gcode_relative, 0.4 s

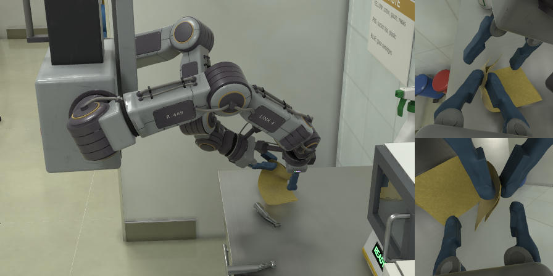R 486 2 61, 2 61 -80, 3 79 61, 68. L 442 21 79, 87 6 -49, -23 -84 -49, 2. Base. Camera 121 -1342 773, 11 91 -41, 99 -12 -1

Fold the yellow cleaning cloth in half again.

T1 G91 G1 X0.9 Y0.2 Z0.0 A0.0 B0.0 C0.0 S44.4
T2 G91 G1 X0.0 Y0.0 Z0.0 A0.0 B0.0 C0.0 S4.7
